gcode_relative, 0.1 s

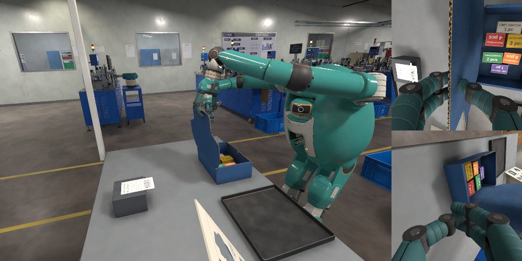R 503 -268 966, 16 73 -66, 14 65 75, 0, tips 0 2 141, 12 0 144, -12 0 144. L 645 25 1086, 27 0 -96, -96 0 -27, 0, tips 0 8 144, 12 -7 146, -12 -7 146. Base. Camera 903 810 1304, -26 -91 -33, -96 29 -3

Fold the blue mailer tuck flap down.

T2 G91 G1 X-0.8 Y-0.5 Z0.4 A0.2 B-1.0 C0.0 S0.0
